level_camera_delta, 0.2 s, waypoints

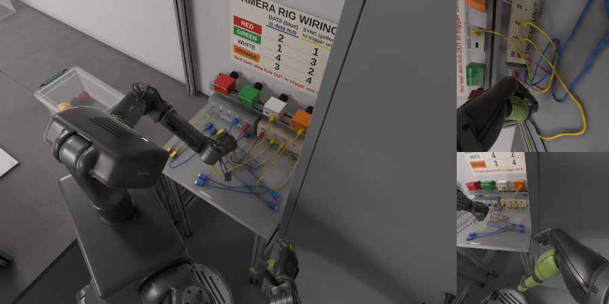R 101 950 312, -44 78 44, 71 0 70, 96, tips 15 -12 123, 21 106 124, 4 106 125, -13 107 122, -28 104 102. L -35 1055 768, -31 84 45, -82 0 -57, 0, tips 14 -43 124, 17 -51 125, 7 -45 63, -10 -43 56, -22 -42 51. Base. Camera 1085, -1 81 58, 100 1 0

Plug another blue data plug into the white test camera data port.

R500500500 L500489501500505501500t503486494i502515492m500500503r500500501l500501502 B500500500
